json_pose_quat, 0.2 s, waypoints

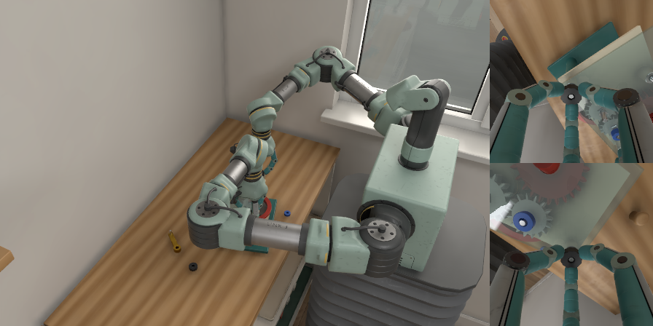R 474 -160 1036, -1 0 -100, 24 -97 0, 21, tips 0 -19 146, 16 10 146, -16 9 146. L 424 23 1037, 0 0 -100, 99 17 0, 21, tips 0 18 146, 16 -9 146, -16 -9 147. Base. Camera 33 899 2039, 33 -69 -64, -90 -43 0
{"right": {"position": [0.474, -0.160, 1.036], "rotation": [0.001, -0.993, -0.122, 0.004], "gripper": 0.021, "thumb": [0.000, -0.019, 0.146], "index": [0.016, 0.010, 0.146], "middle": [-0.016, 0.009, 0.146]}, "left": {"position": [0.424, 0.023, 1.037], "rotation": [0.000, -0.644, -0.765, 0.001], "gripper": 0.021, "thumb": [0.000, 0.018, 0.146], "index": [0.016, -0.009, 0.146], "middle": [-0.016, -0.009, 0.147]}, "base": [0.000, 0.000, 0.000]}

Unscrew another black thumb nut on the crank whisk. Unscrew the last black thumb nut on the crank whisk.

{"right": {"position": [0.474, -0.160, 1.038], "rotation": [0.000, -0.886, -0.463, 0.004], "gripper": 0.006, "thumb": [0.000, -0.008, 0.142], "index": [0.004, 0.002, 0.140], "middle": [-0.003, 0.002, 0.139]}, "left": {"position": [0.424, 0.024, 1.038], "rotation": [0.000, -0.336, -0.942, 0.001], "gripper": 0.006, "thumb": [0.000, 0.009, 0.142], "index": [0.003, -0.003, 0.140], "middle": [-0.003, -0.001, 0.139]}}
